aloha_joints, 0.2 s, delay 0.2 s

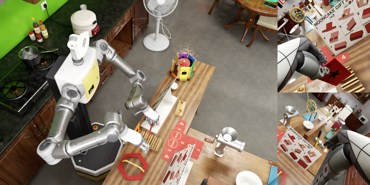R joints 70 95 -41 101 -88 79 -153, 559 -401 642, 0 0 -100, 100 0 0, 104, tips 9 -10 133, 25 112 135, 6 113 135, -11 113 131. L joints 43 14 -58 110 11 -99 66, 572 -58 288, 1 0 -100, -99 15 -1, 0, tips 17 -42 134, 25 -59 135, 6 -57 135, -11 -44 66. Torso joints 932. Base. Camera 740 -971 1898, -17 58 -80, 95 30 1
[0.750, 0.240, -1.018, 1.924, 0.191, -1.720, 1.153, 0.00, 0.017, -0.042, 0.134, 0.025, -0.059, 0.135, 0.006, -0.057, 0.135, -0.011, -0.044, 0.066, 1.230, 1.666, -0.723, 1.762, -1.543, 1.385, -2.667, 1.00, 0.009, -0.010, 0.133, 0.025, 0.112, 0.135, 0.006, 0.113, 0.135, -0.011, 0.113, 0.131, 0.932, 0.000, 0.000, 0.000]

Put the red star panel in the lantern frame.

[0.855, 0.377, -0.848, 1.997, 0.451, -1.675, 0.931, 0.00, 0.019, -0.059, 0.128, 0.023, -0.051, 0.132, 0.006, -0.049, 0.131, -0.011, -0.045, 0.061, 1.233, 1.664, -0.723, 1.762, -1.544, 1.388, -2.666, 1.00, 0.009, -0.010, 0.133, 0.025, 0.112, 0.135, 0.007, 0.113, 0.135, -0.011, 0.113, 0.131, 0.931, 0.000, 0.000, 0.000]
